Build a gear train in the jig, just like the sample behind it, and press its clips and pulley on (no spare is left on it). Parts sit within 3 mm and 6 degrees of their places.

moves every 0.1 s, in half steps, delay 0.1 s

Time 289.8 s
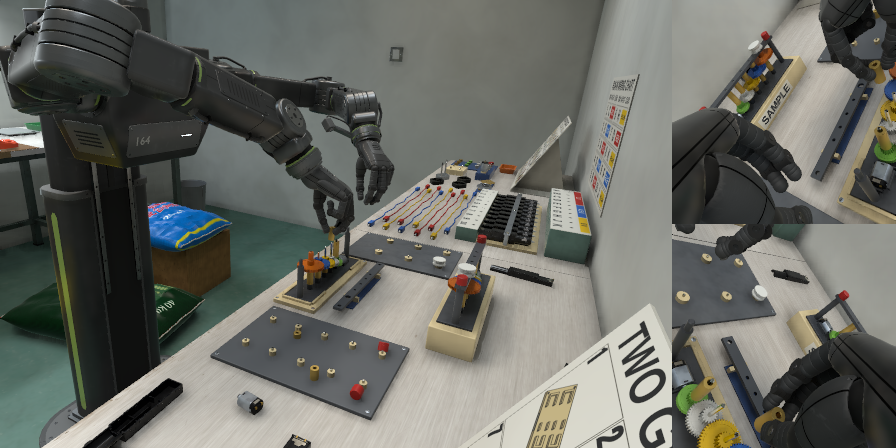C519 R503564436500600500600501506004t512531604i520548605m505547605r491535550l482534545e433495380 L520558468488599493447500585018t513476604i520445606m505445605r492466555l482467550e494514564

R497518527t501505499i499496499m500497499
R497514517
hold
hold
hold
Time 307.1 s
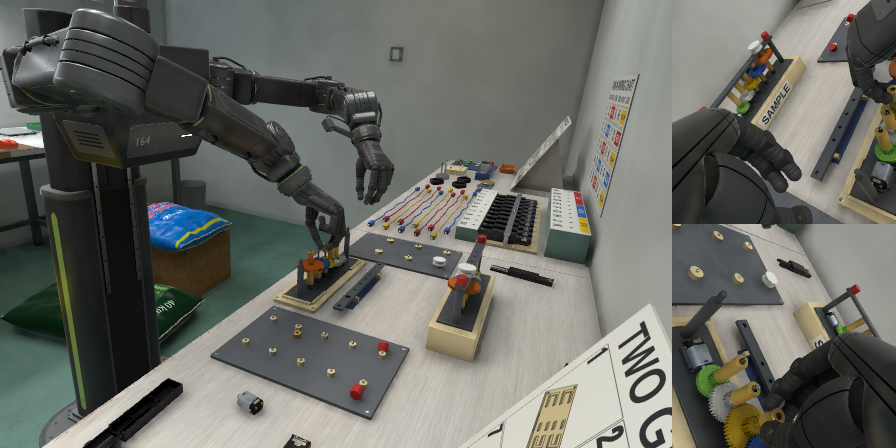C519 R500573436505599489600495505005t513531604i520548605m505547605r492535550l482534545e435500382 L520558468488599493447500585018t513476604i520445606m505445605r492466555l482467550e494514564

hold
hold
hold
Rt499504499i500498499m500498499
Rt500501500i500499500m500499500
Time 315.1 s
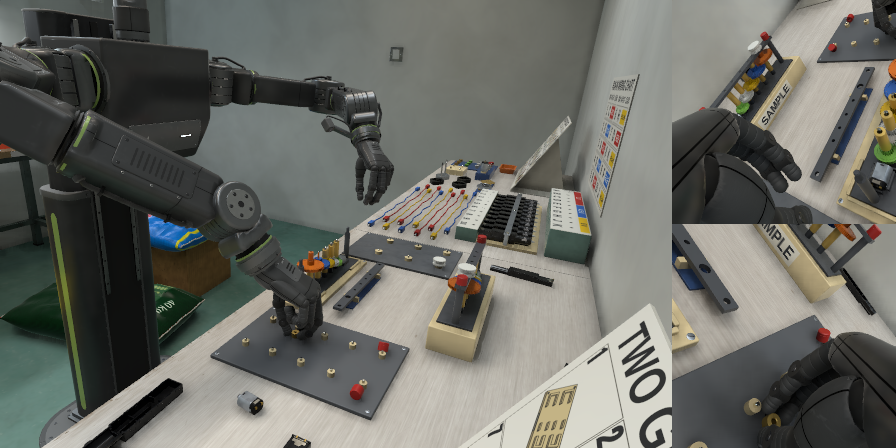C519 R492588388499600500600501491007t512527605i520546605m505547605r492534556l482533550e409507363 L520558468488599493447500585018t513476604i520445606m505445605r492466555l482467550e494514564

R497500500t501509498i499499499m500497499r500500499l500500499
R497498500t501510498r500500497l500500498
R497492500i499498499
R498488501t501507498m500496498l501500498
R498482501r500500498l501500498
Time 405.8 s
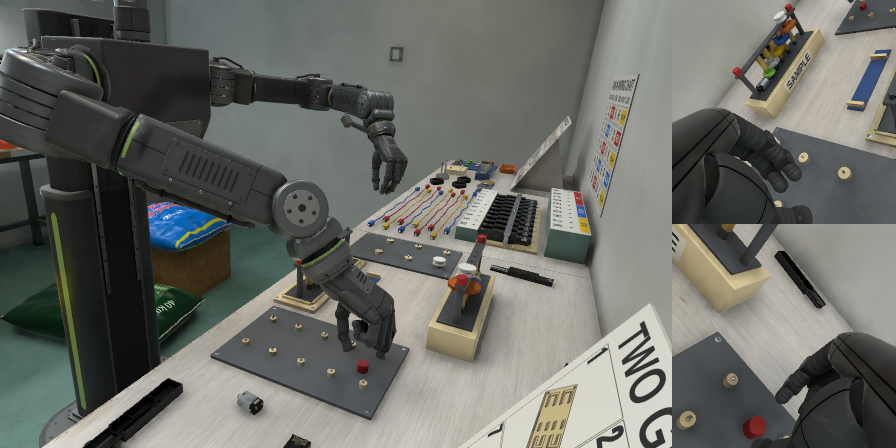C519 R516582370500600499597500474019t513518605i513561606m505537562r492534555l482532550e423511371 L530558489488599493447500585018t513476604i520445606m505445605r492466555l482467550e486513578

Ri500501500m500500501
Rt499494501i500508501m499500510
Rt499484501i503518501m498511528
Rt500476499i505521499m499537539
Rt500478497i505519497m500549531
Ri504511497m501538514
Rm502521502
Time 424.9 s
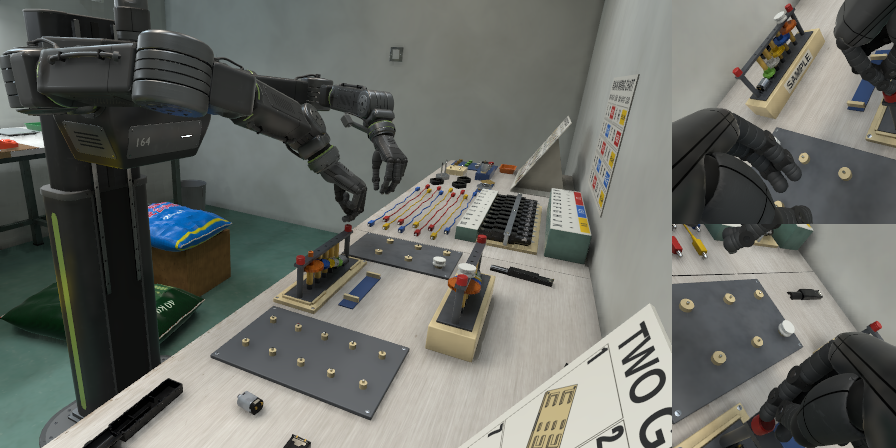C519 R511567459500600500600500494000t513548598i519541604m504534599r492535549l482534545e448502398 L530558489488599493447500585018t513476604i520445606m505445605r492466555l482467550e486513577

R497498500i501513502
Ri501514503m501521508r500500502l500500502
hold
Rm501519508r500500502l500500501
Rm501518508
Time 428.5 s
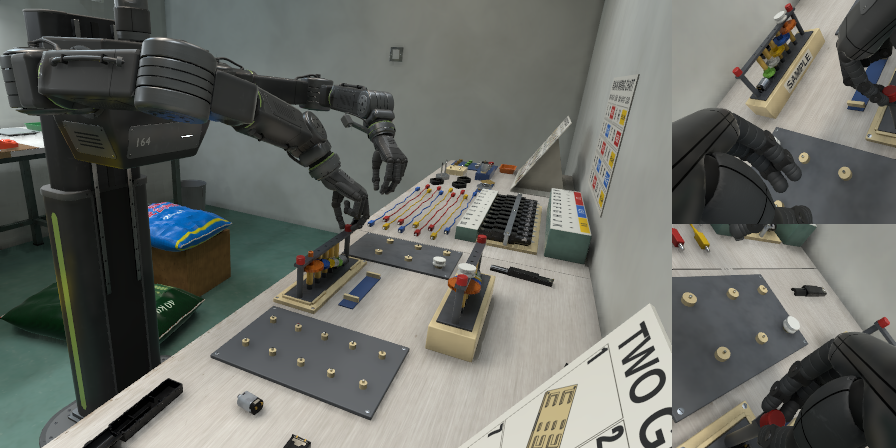C519 R512571459500600500600500494009t513528604i520547606m505550605r492535550l482534546e448504399 L530558489488599493447500585018t513476604i520445606m505445605r492466555l482467550e486513577

R496494498
R497494500
hold
R497496500
hold
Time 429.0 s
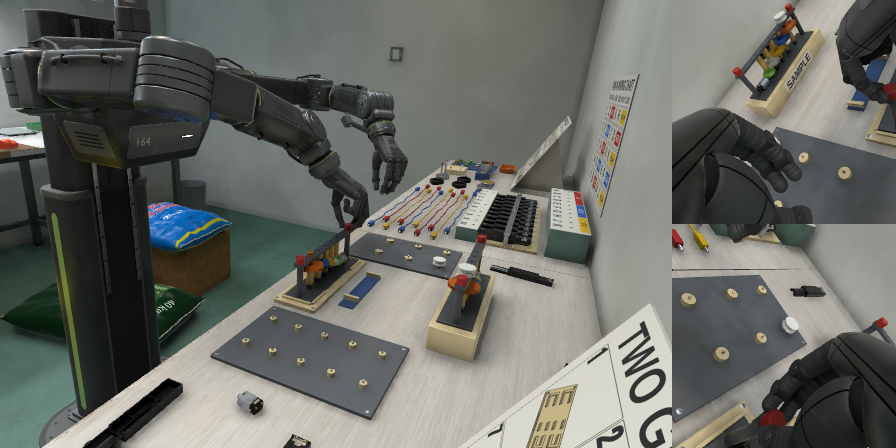C519 R511570459500600500600500494008t512528604i520547605m505550605r492535550l482534545e448504399 L530558489488599493447500585018t513476604i520445606m505445605r492466555l482467550e486513577

hold
Rr499500499
Rl500500499
Rt501508498
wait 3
R497500500
hold
R497502500
R499502498
R499502498
R499502498
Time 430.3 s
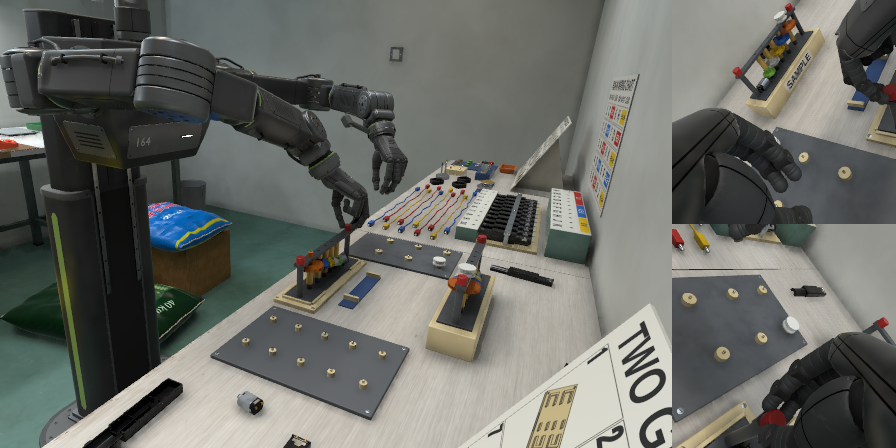C519 R511571459500600500600500494008t513528604i520548605m505550605r491535549l482534544e448504399 L530558490488599493447500585018t513476604i520445606m505445605r492466555l482467550e486513577

R500502500
hold
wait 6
Rt500504499i500498500m500498499
Rt500501500i500499500m500499500
Rt500499500i500501500m500501500
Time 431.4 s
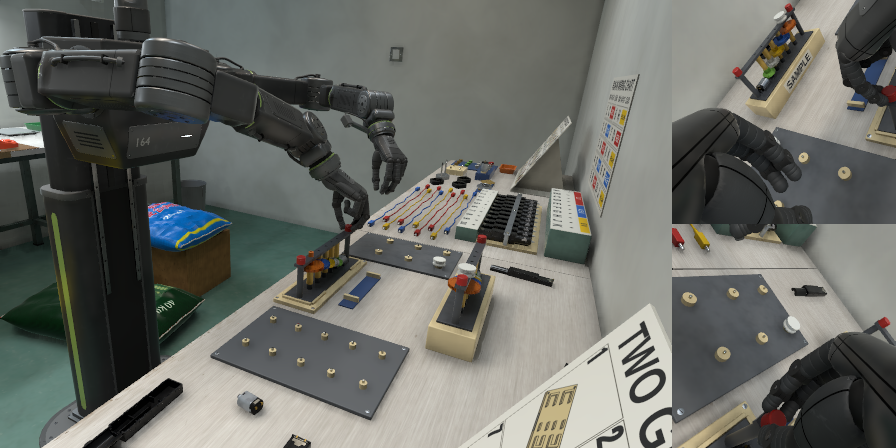C519 R512571459500600500600500494008t513528605i520547605m505550605r491535549l482534544e448505399 L530558489488599493447500585018t513476604i520445606m505445605r492466555l482467550e486513577

Rt500499500i500502500m500502500
Rt500498500i500503500m500503500
Rt500498500i500504500m500504500
Rt500493499i500510499m500507500r500500502l500499502
Rt500494499l501498502
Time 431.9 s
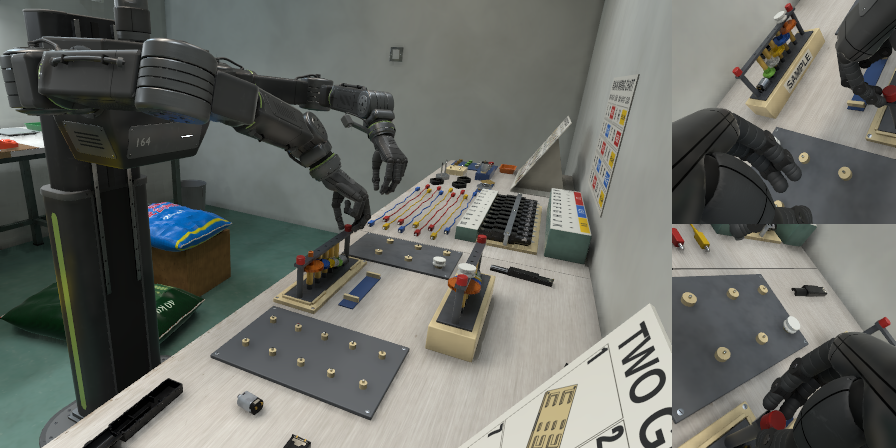C519 R512571459500600500600500494014t512524605i521550606m505552605r491535549l482534544e449505399 L530558489488599493447500585018t513476604i520445606m505445605r492466555l482467550e486513577

Rt500497500i499506500r501498503l500499504
Rr501498503
Rr500499503
Rl500500501
Rr500501503l501500502
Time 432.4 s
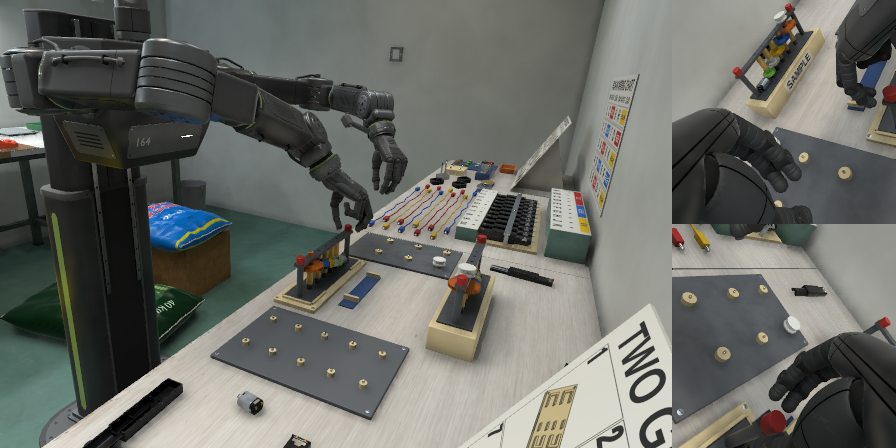C519 R512571459500600500600500494026t512520605i520559605m505558605r492533553l482533548e449505399 L530558489488599493447500585018t513476604i520445606m505445605r492466555l482467550e486513577

Rr500500502
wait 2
R497496500 L500498497t500505500i500495500m500495500
R497490500 L502500496t500511500i500489500m500489500
R496478498 L506500491502498499500t500511500i500489500m500489500
R496468498 L509502486502496499500
R496456498 L515504479500494497500
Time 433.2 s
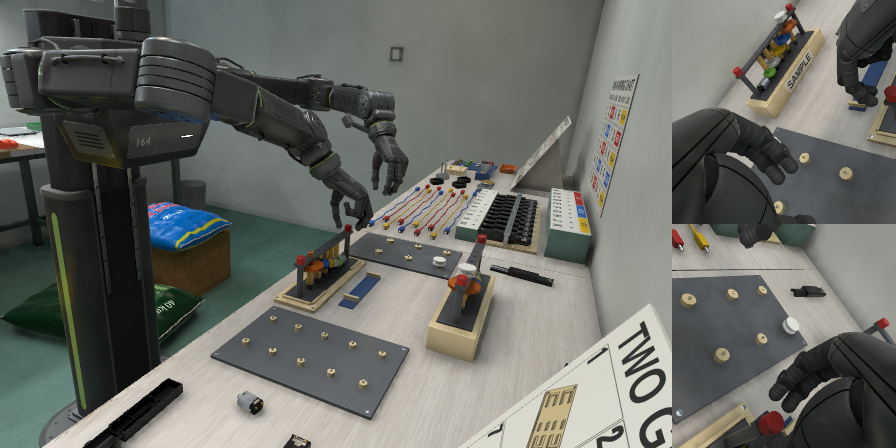C519 R512570459500600500600500494026t512520605i520559605m505558605r492533555l482533550e448504399 L531558489488599493447500585036t512484605i520436606m505436605r492466555l482467550e486513577

R495446496 L519506476502492496500
R491444484500498500500 L525510469502490496500
R486450471 L530512466504490495500
R478464447503496500500 L533512461504490495500
R471480427504496499500 L536512458504488495500
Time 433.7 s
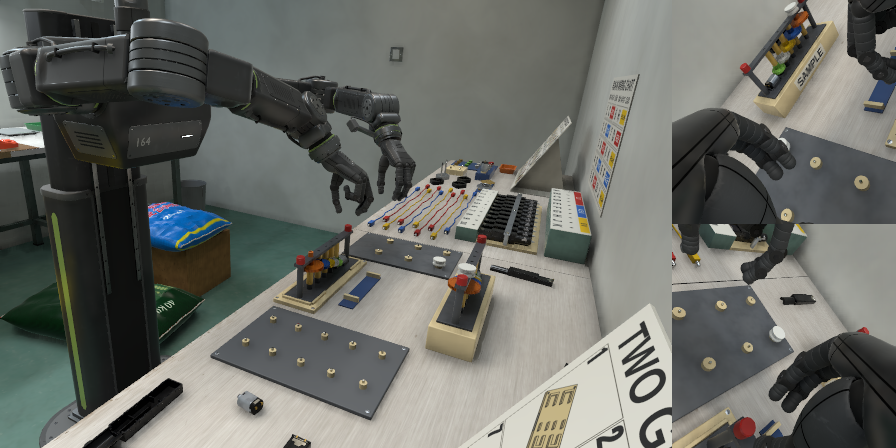C519 R511561457500600500600500495026t512520605i520559605m505558605r492533555l482533550e446499396 L535560485490599494443500582042t512488604i520433606m505433605r492466555l482467550e490514572

R463492413504496499500 L538512457504488495500
R461498407504494499500 L538512457504486495500
R458500406 L538512457502486493500
R457500408504494502500 L538512457502488493500
R457500408504494502500 L538512457502488493500
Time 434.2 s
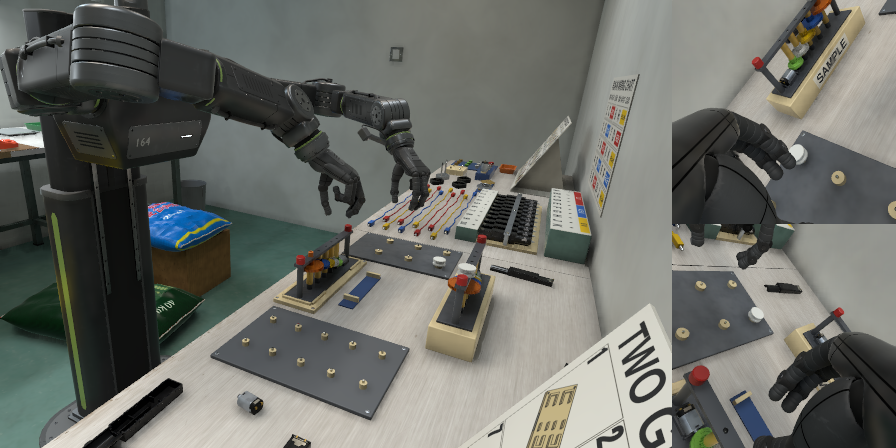C519 R505559442501600503600499498026t512520605i520559605m505558605r492533555l482533550e436498383 L543563477493600496436499577042t512488604i520433606m505433605r492466555l482467550e495516563

R456498406504494502500 L535512457504488495500
R457498405504494499500 L534514458504488495500e521500440
R457496405504494499500 L534516458504488495500
R456498406 L534520458502488493500
R454498407503494500500e415500458 L533524461502488493500
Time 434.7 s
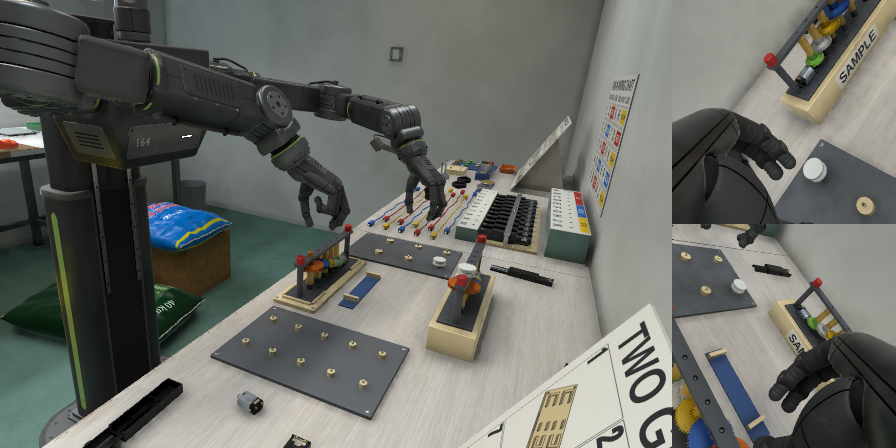C519 R498559424500600505600500502026t512520605i520559605m505558605r492533555l482533550e420499370 L551566469496600498431499572042t512488604i520433606m505433605r492466555l482467550e499516552

R457500408504494502500 L532530462504490495500
R460502408504494502500 L530534463502490496500
R462502411506494501500 L528534464502490496500
R463502416 L526532468502490496500
R465500422504496499500 L519532476
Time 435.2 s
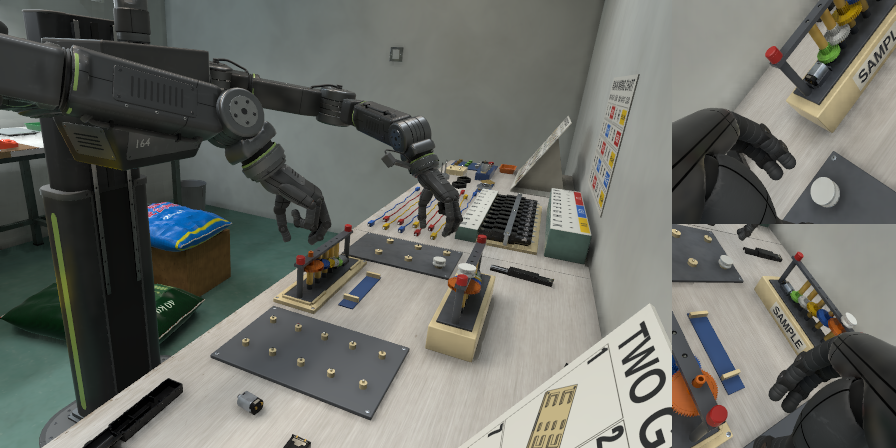C519 R490559406499600508600500506026t512520605i520559605m505558605r492533555l482533550e404499362 L557571461499600499426499567042t512488604i520433606m505433605r492466555l482467550e501519541

R466500430 L511532485
R472500441502496499500 L504530492
R478498454 L500526497
R485498466 L500520500
R489498478 L498514501
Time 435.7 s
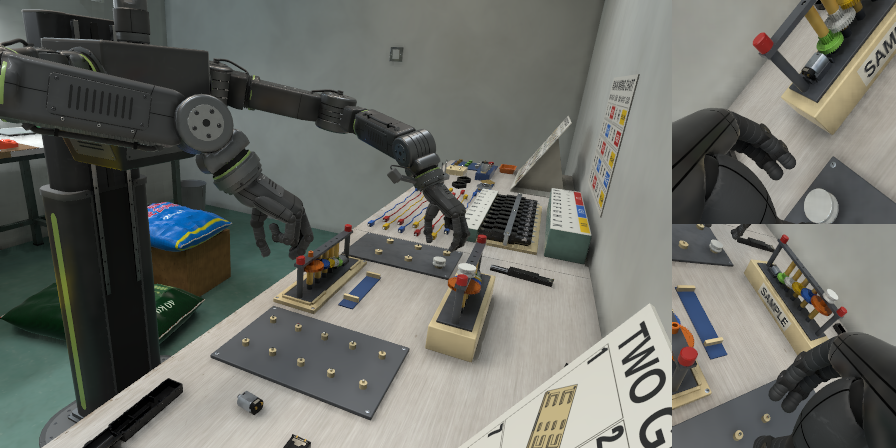C519 R484559393500599510600499508026t512520605i520559605m505558605r492533555l482533550e392502359 L560577458500600500424500565042t512488604i520433606m505433605r492466555l482467550e501522536

R493498488501500502500
hold
L498500501
hold
hold
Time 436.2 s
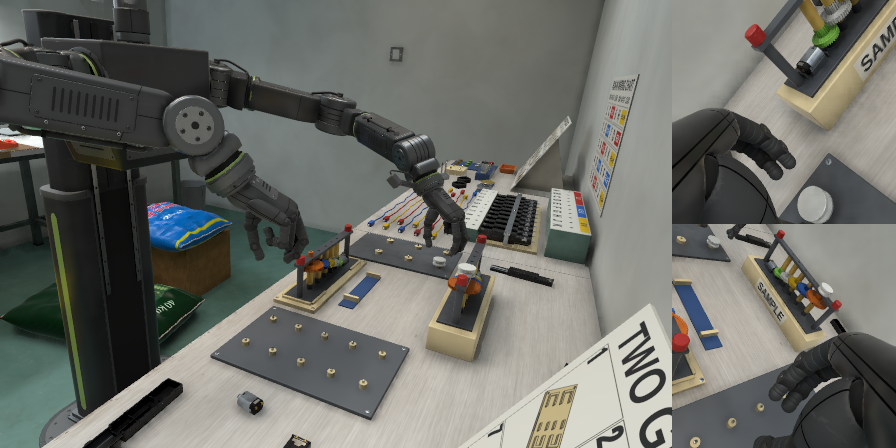C519 R483559390499599511600500508026t512520605i520559605m505558605r492533555l482533550e390502359 L560579458500600500424500565042t512488604i520433606m505433605r492466555l482467550e501523535

hold
hold
R498500504
hold
hold
R500498503
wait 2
L497504502500498500500
L496512501
L496518501
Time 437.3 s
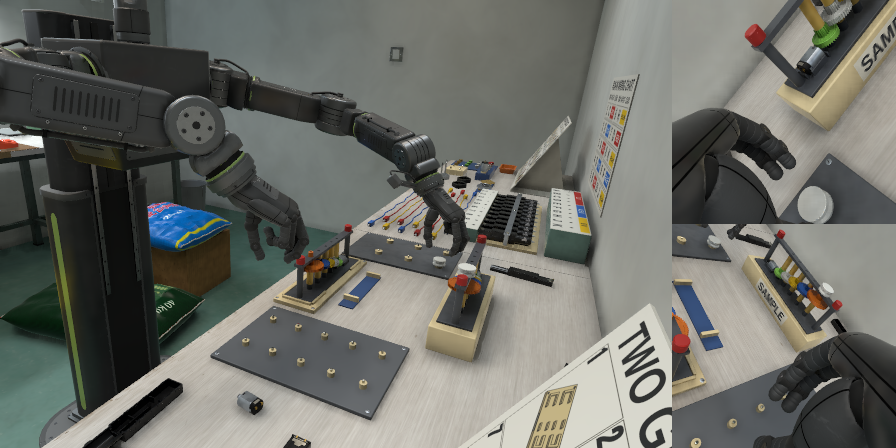C519 R483559390499599511600500508026t512520605i520559605m505558605r492533555l482533550e390502359 L560580458500600500424500565042t512488604i520433606m505433605r492466555l482467550e501523535

L496522501
L497522502
L497522502
L498518501
L498514501
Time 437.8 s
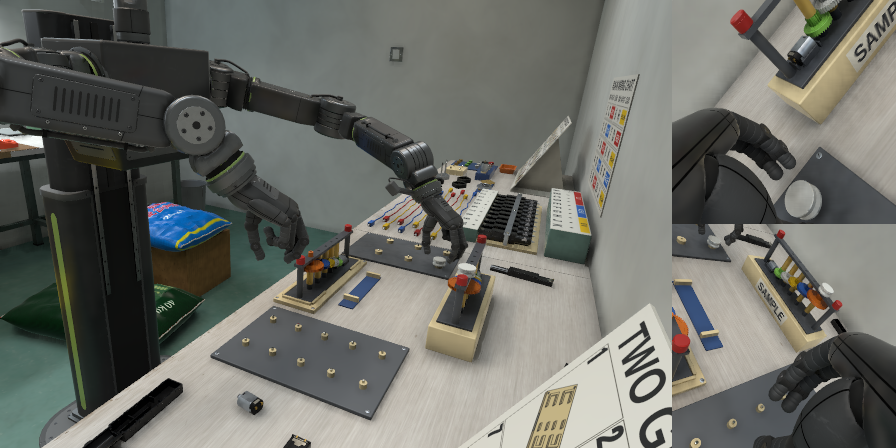C519 R483559390499599511600500508026t512520605i520559605m505558605r492533555l482533550e390502359 L560584458500600500423500564042t512488604i520433606m505433605r492466555l482467550e501525535

L498510501
L498506501
L498504501
hold
hold
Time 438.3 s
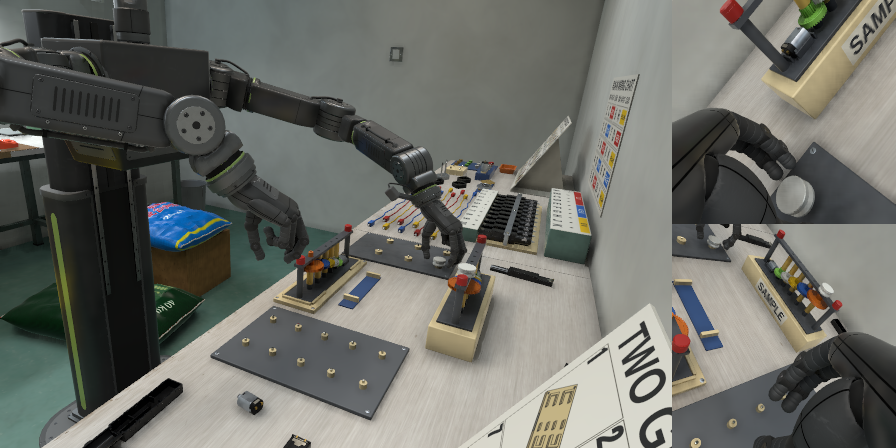C519 R483559390499599511600500508026t512520605i520559605m505558605r492533555l482533550e390502359 L560586458500600500423500564042t512488604i520433606m505433605r492466555l482467550e500526534

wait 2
Lt500496500i500503500m500503500
Lt500494500i500505500m500505500
Li500506500m500505500
Lt500495500i500506500m500505500
Lt500496500i500506500m500505500
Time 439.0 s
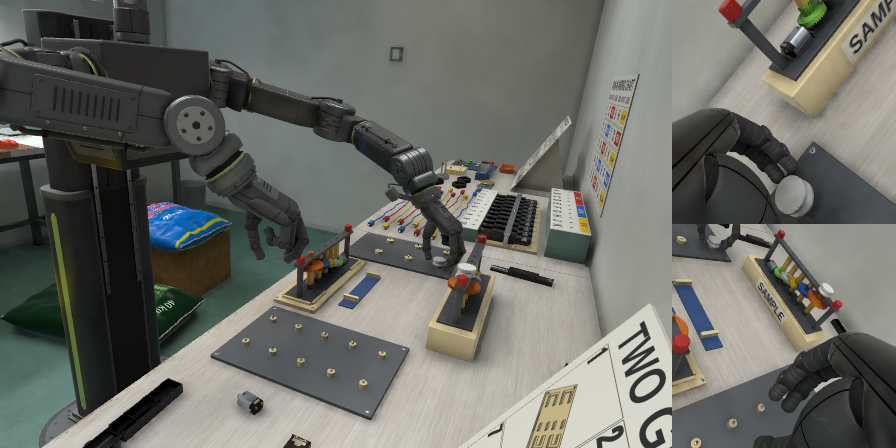C519 R483559390499599511600500508026t512520605i520559605m505558605r492533555l482533550e390502359 L560586458500600500423500564033t513483604i520438606m505438605r492466555l482467550e500526534

Lt500496500i500506500m500505500
Lt500496500i500506500m500506500
Lt500496500i500507500m500506500
Lt500499499i500502499m500501499
L500500503t500495498i499504498m500503498r500500499
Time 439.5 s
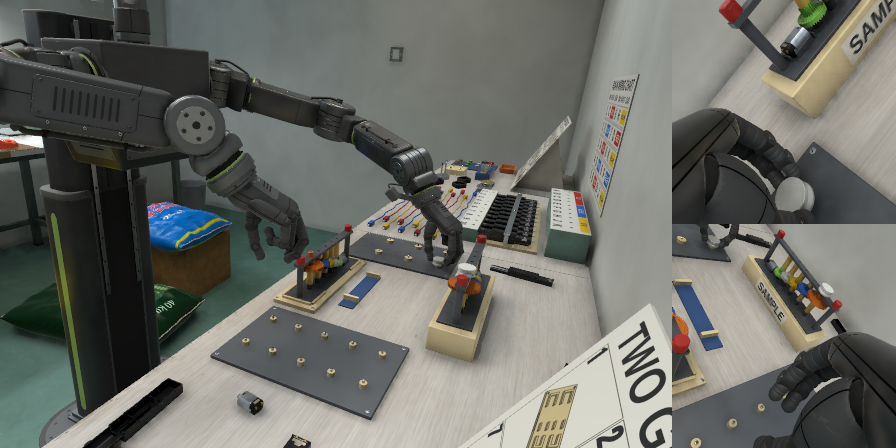C519 R483559390499599511600500508026t512520605i520559605m505558605r492533555l482533550e390502359 L560586458500600500423500564022t513479605i520445606m505444606r492466555l482467550e500526534

Lt501490498i499505498m500504498r500500497l500500498
Lt501491498l501500498
hold
L498498501r500500498l501500498
Lr500500498
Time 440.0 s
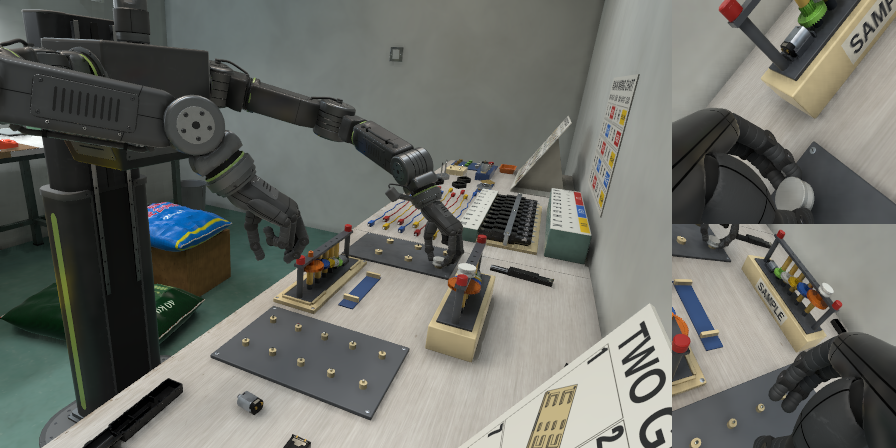C519 R483559390499599511600500508026t512520605i520559605m505558605r492533555l482533550e390502359 L560586458500600500423500564020t513478604i520446606m506444605r492466553l483467548e500527534

Lr500500498l500500498
L498496501
L498492501r500500498l500500498
L498488501
L498484501e502488499
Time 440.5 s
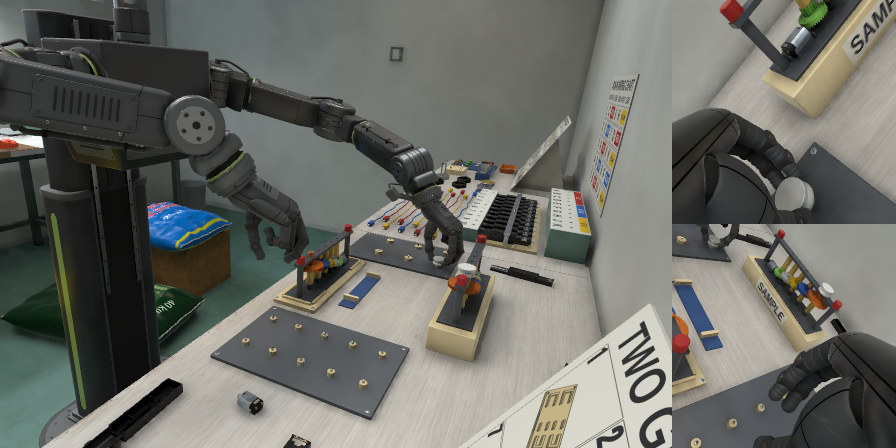C519 R483559390499599511600500508026t512520605i520559605m505558605r492533555l482533550e390502359 L560586458500600500423500564020t513478604i520446605m506444605r492466550l482467545e500526534

L498482501r500499498l500499499e502486499
L497480502
hold
hold
L498494501
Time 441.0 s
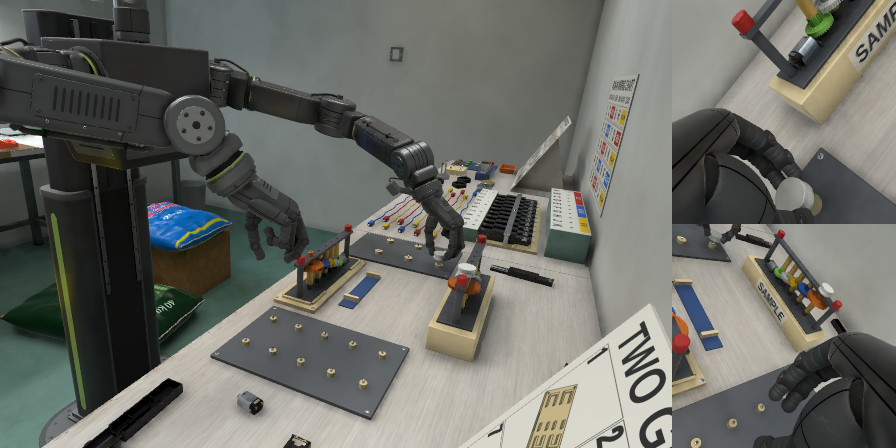C519 R483559390499599511600500508026t512520605i520559605m505558605r492533555l482533550e391502359 L560583458500600500423500564020t513478604i520446605m506444605r492465548l482466544e501524534

Lr499499499l500499499
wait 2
L496496501
L494492499
L490486497
L485478496
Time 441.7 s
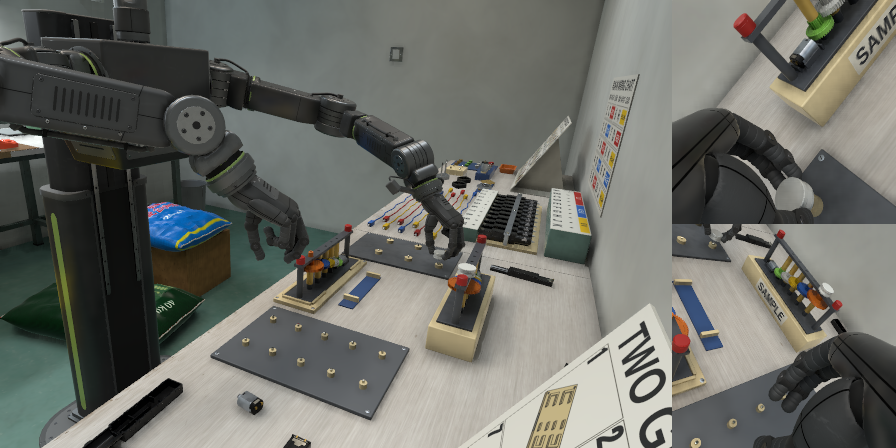C519 R483559390499599511600500508026t512520605i520559605m505558605r492533555l482533550e391502359 L560582458500600500423500564020t513478604i520446605m506444605r491465547l482465543e501524534

L481468494
L474458492
L470450490
L464444484
L453446480500502500500
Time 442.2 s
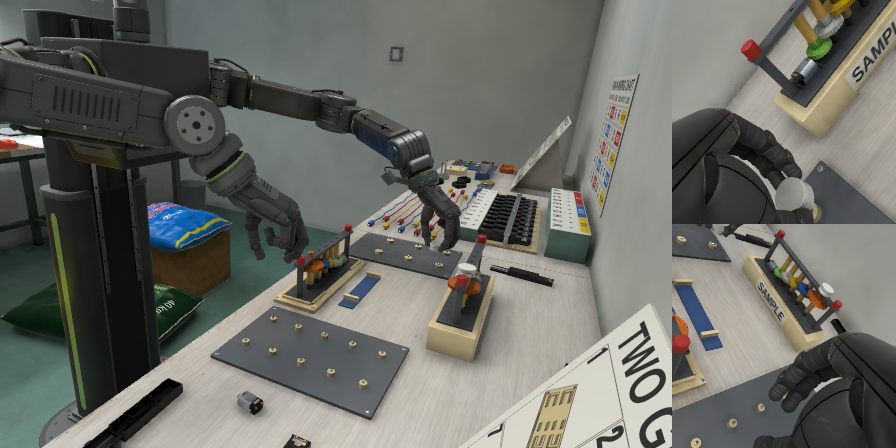C519 R483559390499599511600500508026t512520605i520559605m505558605r492533555l482533550e391502359 L557576456500600500423500564020t513478604i520446605m506444605r491465547l482465543e501521536

L444452474
L435462469500504500500
L427472465
L422480461500504500500e502488486
L419486460500504500500
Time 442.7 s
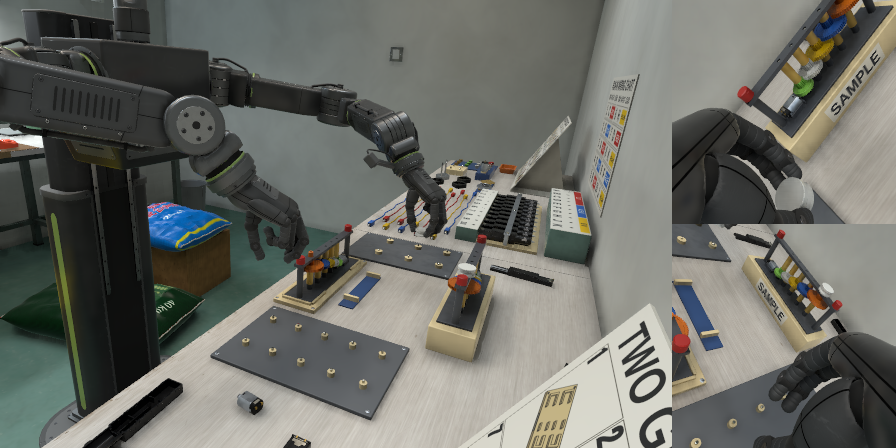C519 R483559390499599511600500508026t512520605i520559605m505558605r492533555l482533550e391502359 L546568451501600500424500565020t513478604i520446605m506444605r491465547l482465543e502518537

L418488459500504500500
L416488457500504500500
L416486457500506500500
L416486457
L416486457500506503500
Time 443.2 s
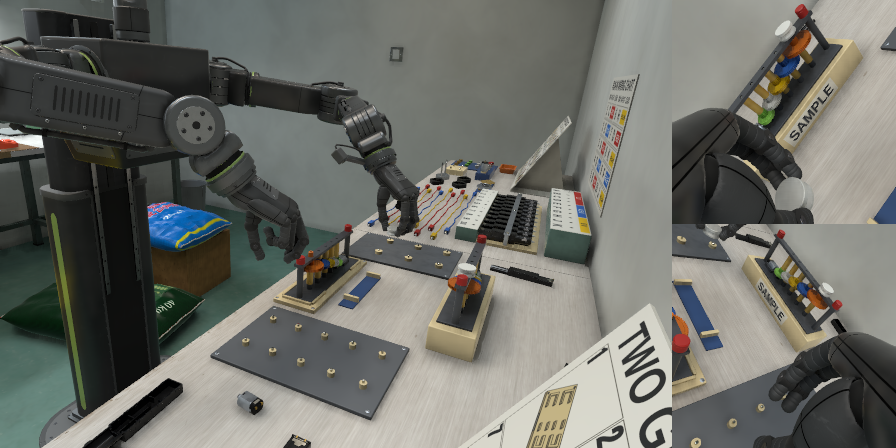C519 R483559390499599511600500508026t512520605i520559605m505558605r492533555l482533550e391502359 L531566442501600500426501567020t513478604i520446605m506444605r491465547l482465543e502517533

L416486457e500494460
L418486459500504500500e499492458
L416486460500504500500e498492454
L416488460500504500500e497496452
Re504498502 L417492462500504500500e495486449
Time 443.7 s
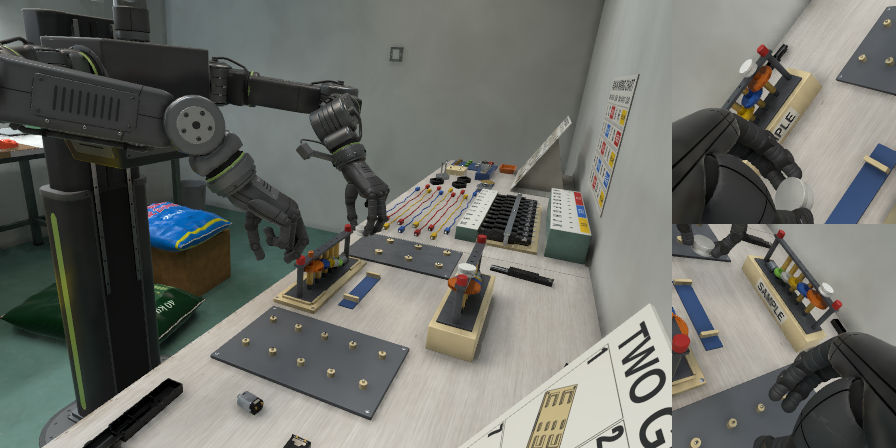C519 R483559390499599511600500508026t512520605i520559605m505558605r492533555l482533550e391502359 L515563434501600500428500569020t513478604i520446605m506444605r491465547l482465543e502516526

L420496462e495474446
L426502463e494466448
L434506467e493464446
L443508473e491476454
L456514480
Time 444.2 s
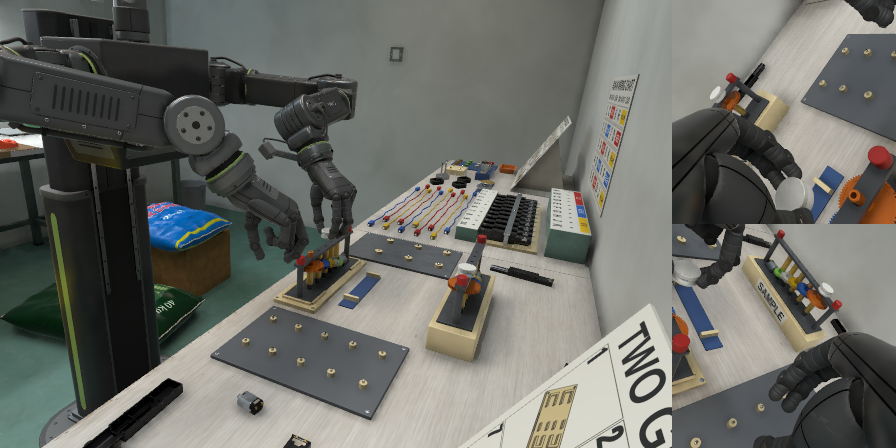C519 R483559390499599511600500508026t512520605i520559605m505558605r492533555l482533550e391501359 L501563426501600500429500570020t513478604i520446605m506444605r491465547l482465543e501511517

L471516487
L484516495
L493514500
hold
hold
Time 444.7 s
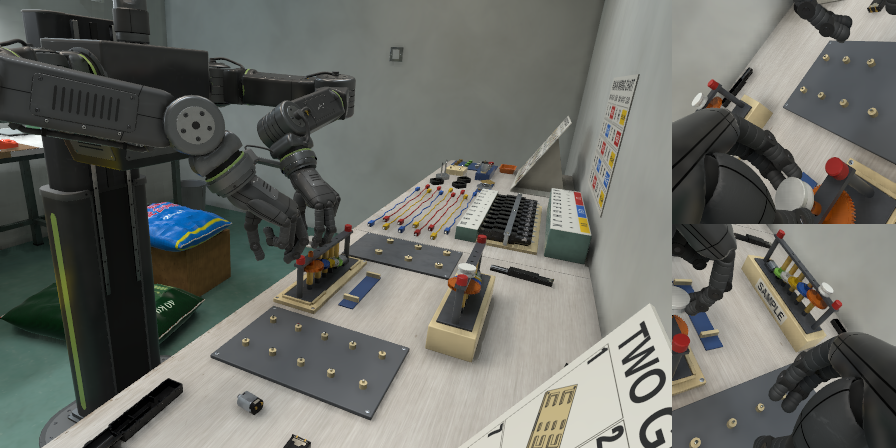C519 R483559390499599511600500508026t512520605i520559605m505558605r492533555l482533550e391502359 L495566423501600500429500570020t513478604i520446605m506444605r491465547l482465543e500511512

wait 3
L498500504
L498502504
L498504504
L500506503
L500506503
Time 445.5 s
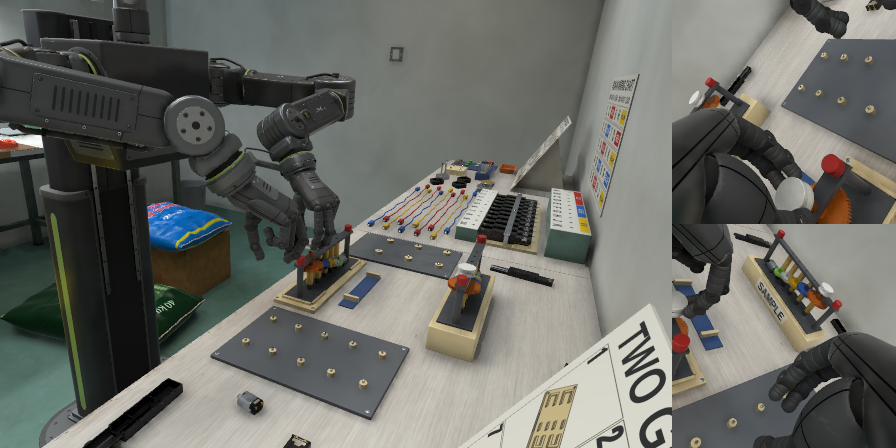C519 R483559390499599511600500508026t512520605i520559605m505558605r492533555l482533550e391502359 L495567423501600500429500570020t513478604i520446605m506444605r491465547l482465543e500512512

L500508503
L500508503
L500508503
L500506503
L500506503
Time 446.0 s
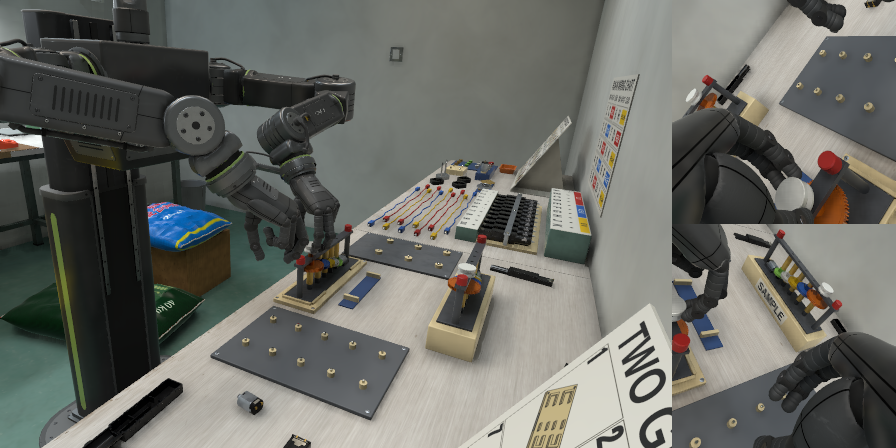C519 R483559390499599511600500508026t512520605i520559605m505558605r492533555l482533550e391502359 L495568423501600500429500570020t513478604i520446605m506444605r491465547l482465543e500513512

hold
L498504501
L498504501
L498506501
L500506503
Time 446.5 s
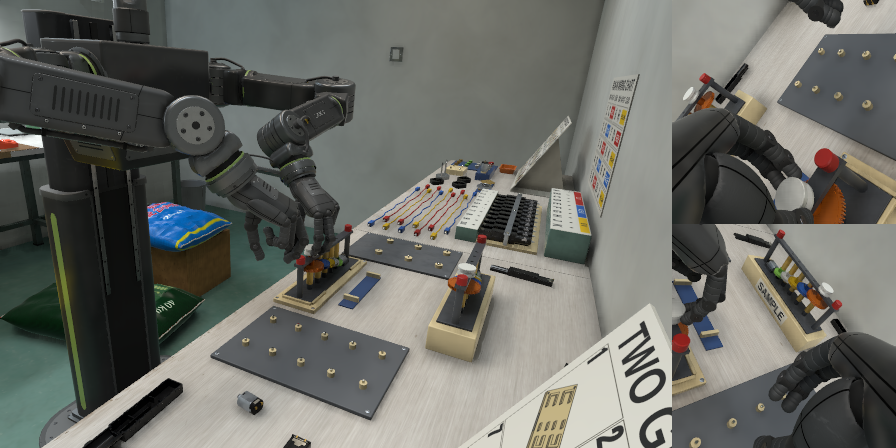C519 R483559390499599511600500508026t512520605i520559605m505558605r492533555l482533550e391502359 L495570423501600500429500570020t513478604i520446605m506444605r491465547l482465543e500513512

L498506504
hold
hold
hold
Lt501494499i499504499r500499500
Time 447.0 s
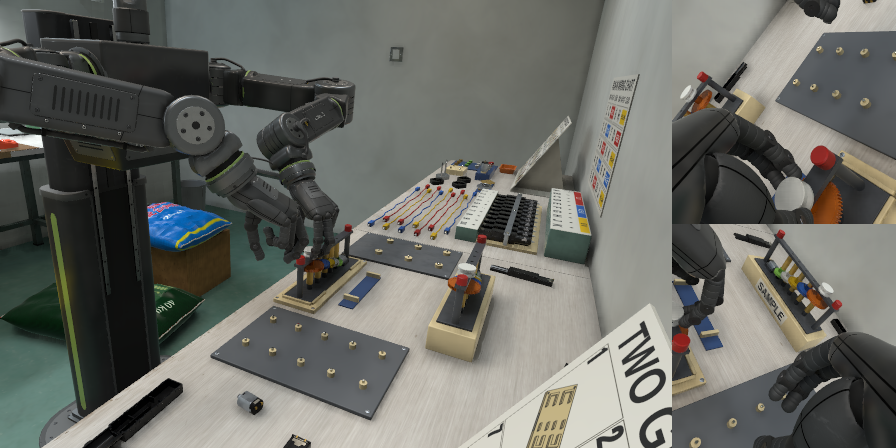C519 R483559390499599511600500508026t512520605i520559605m505558605r492533555l482533550e391502359 L495571423501600500429500570020t513478604i520446605m506444605r491465547l482465543e500514512

Lt500498500i500501500m500501500r500499500
Lt500501500i500499500m500499500r500501500
Lt500501500i500498500m500498500r500501500
Lt500502500i500498500m500498500
Lt500502500i500497500m500497500
Lt500505500i500493500m500494500r500500501l500500501
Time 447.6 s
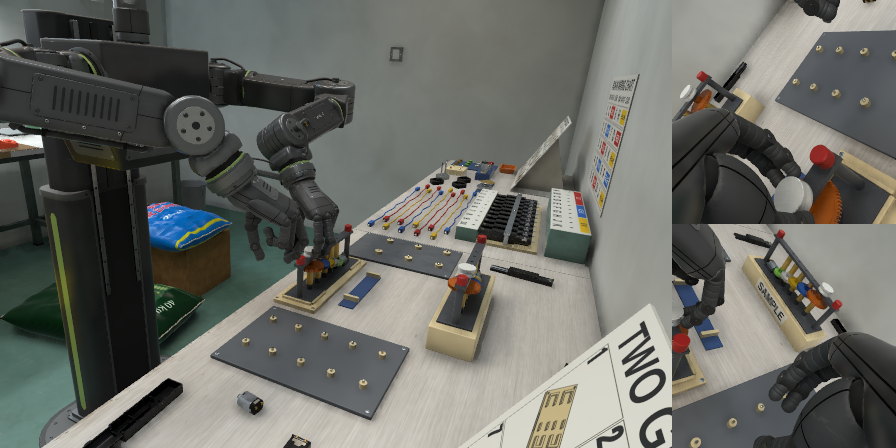C519 R483559390499599511600500508026t512520605i520559605m505558605r492533555l482533550e391502359 L495571423501600500429500570024t513480604i520444606m506442605r491465547l482465543e500514512

Li500493500r500502502
Lr500501505l500502504
Lt500502500l500501503
Lr500500503l501501505
Lr500500502
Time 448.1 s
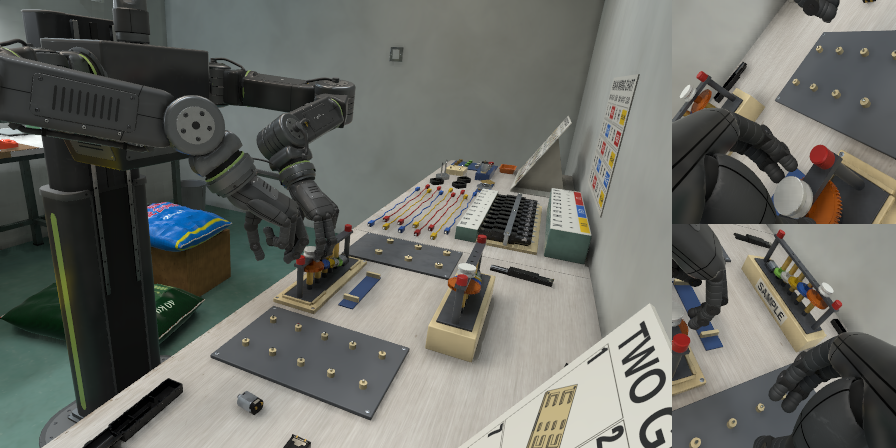C519 R483559390499599511600500508026t512520605i520559605m505558605r492533555l482533550e391502359 L495571423501600500429500570036t512484604i520436606m506436605r492466552l482466546e500514512

Lr500500502l501501502
Ll500500501
Lr500500502l500500501
Ll500500501
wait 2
L498492501
L498484501
L498476501496502498500
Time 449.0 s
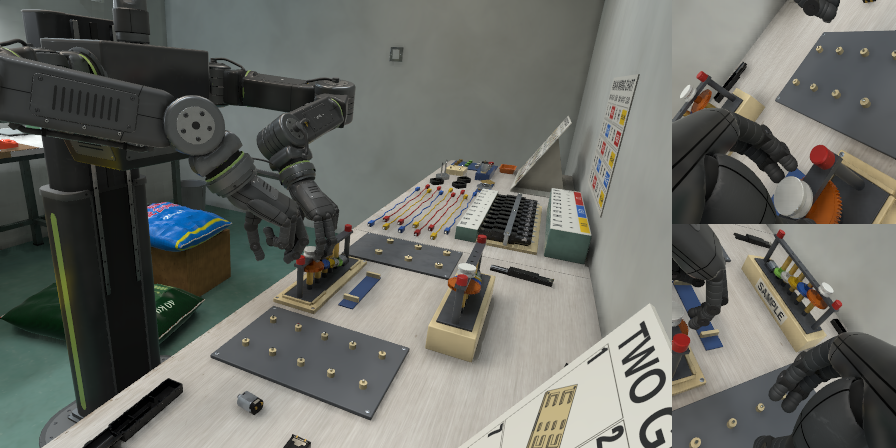C519 R483559390499599511600500508026t512520605i520559605m505558605r492533555l482533550e391502359 L495571423501600500429500570036t512485604i520436606m506436605r492466555l482467550e500514512

L500474503492502496500
L499478506485500493500
L499486508481500491500
L499492508477500489500
L497496510476500488500
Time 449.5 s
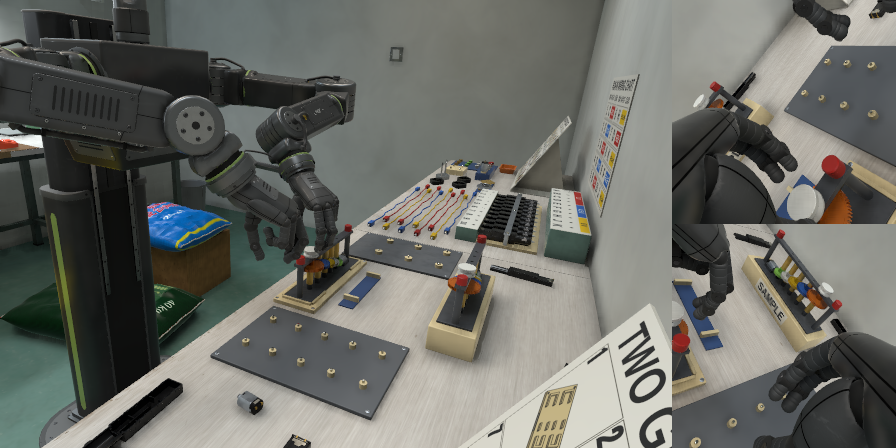C519 R483559390499599511600500508026t512520605i520559605m505558605r492533555l482533550e391502359 L495567423504600495429506571036t512485604i520436606m506436605r492466555l482467550e501513514

L499496508475500486500e503516525
L497498510475500486500
L499498508475500486500
L498498507478502487500
L499498506483500490500
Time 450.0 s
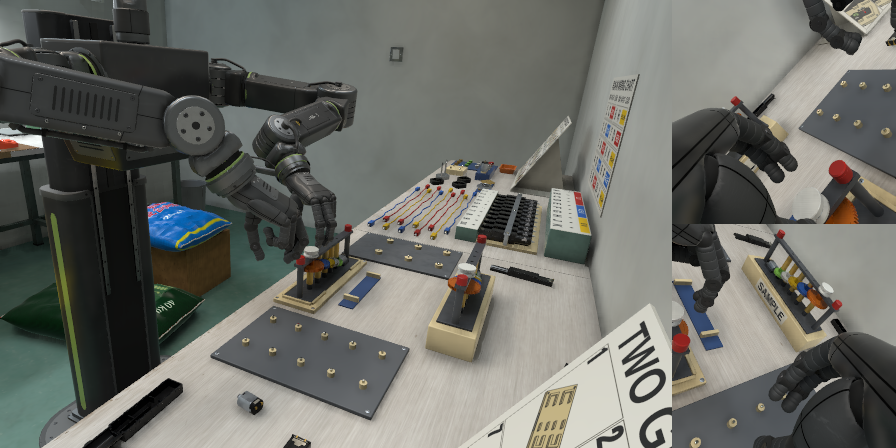C519 R483559390499599511600500508026t512520605i520559605m505558605r492533555l482533550e391502359 L495566424512597479431524568036t512485604i520436606m506436605r492466555l482467550e501517519

L499500506488500494500
L498500504492500496500
hold
hold
hold
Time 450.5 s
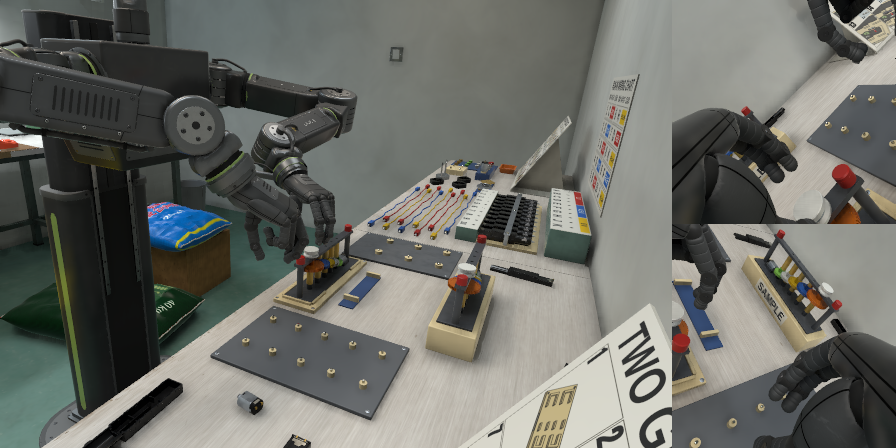C519 R483559390499599511600500508026t512520605i520559605m505558605r492533555l482533550e391502359 L495566424517594471432533566036t512485604i520436606m506436605r492466555l482467550e501520522

hold
hold
Lt513496501i500492500m500496501r500500501
Lt535477494i501473496m500486502r500500513l500501505
Lt544459481i502455485m499457496r497478540l497494524
Lt531446467i502457480m498443483r494435540l489465537
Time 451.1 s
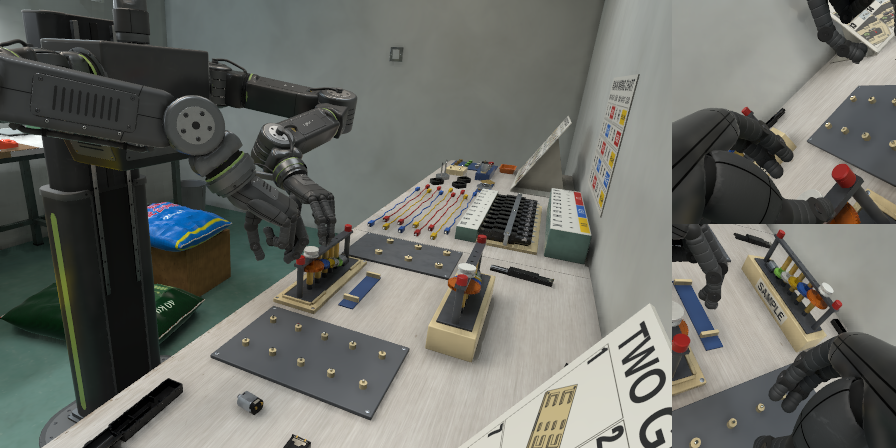C519 R483559390499599511600500508026t512520605i520559605m505558605r492533555l482533550e391502359 L495566424517594471432533566039t537474603i521419604m506427607r492467563l482468553e501520522

Lt498445462i501474484m498453478r494418515l482436520
Lt488464473i500489491r497436490l486437497
Lt491485489i500494494m499495495r500472485l495463485
Lt500501501i497505505m500507506r500492493l500491493
Lt498512509i492530520m499537519r500516509l500502502
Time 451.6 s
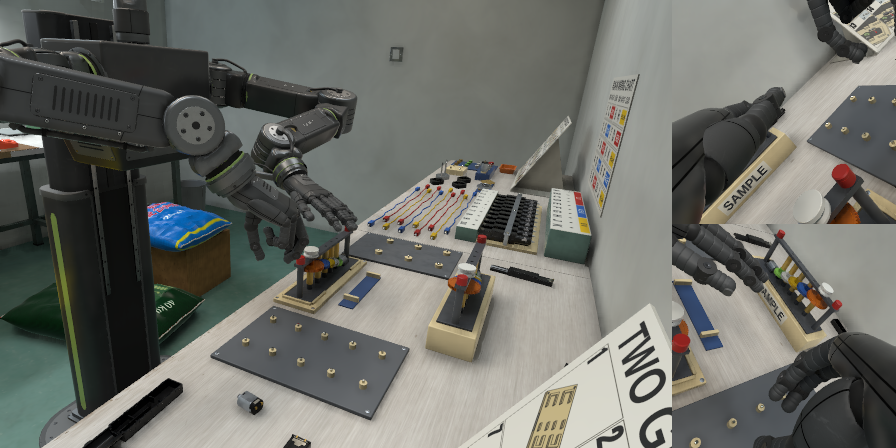C519 R483559390499599511600500508026t512520605i520559605m505558605r492533555l482533550e391502359 L495566424517594471432533566025t550415563i522382584m504373588r486383587l465400575e501520522

Lt489523511i492559523m500575505r503559511l506534513
Lt478533506i496565513m501578473r506580482l513562496
Lt470536495i500547502m502551457r505562461l514559473
Lt475536494i500519498r503526460l505533466
Lt478534493i500509498l504508479
